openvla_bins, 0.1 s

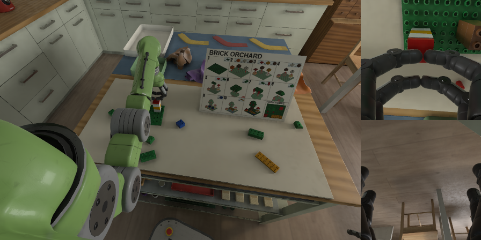R 593 451 523, 20 64 74, 28 -76 59, 126, tips 18 -74 147, 18 74 147, -18 74 147, -18 -74 147. L -117 -111 805, 0 61 79, -100 -6 5, 1, tips 19 10 131, 18 -6 131, -18 -7 131, -18 8 131. Base. Head 24 52. Camera 1515, 0 -61 -79

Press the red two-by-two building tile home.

128 128 128 128 128 128 255 128 128 128 128 128 128 128 128 128 128 128 128 128 128 128 128 128 128 0 128 127 128 128 128 128 128 128 128 128 128 128 128 128 128 128 128
